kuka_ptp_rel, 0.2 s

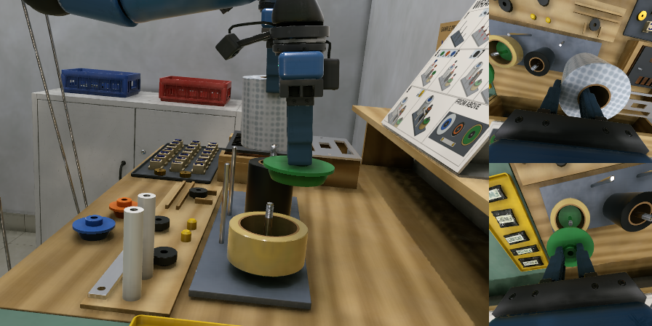R joints 9 18 84 1 -96 -9, 565 -289 183, 11 0 -99, 0 100 0, 25. L joints -31 27 83 -3 -107 30, 528 -45 247, 6 1 -100, 0 100 1, 37. Torso joints 843. Base. Camera 525 -860 303, -5 97 -24, 99 7 8

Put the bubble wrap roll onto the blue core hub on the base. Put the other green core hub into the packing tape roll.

R: PTP_REL {A1 -0.36, A2 -2.25, A3 2.24, A4 -0.04, A5 -0.01, A6 0.36}
R: GRIP(0.0)
L: PTP_REL {A1 0.11, A2 0.25, A3 -3.90, A4 0.25, A5 2.91, A6 0.08}
L: GRIP(27.4)
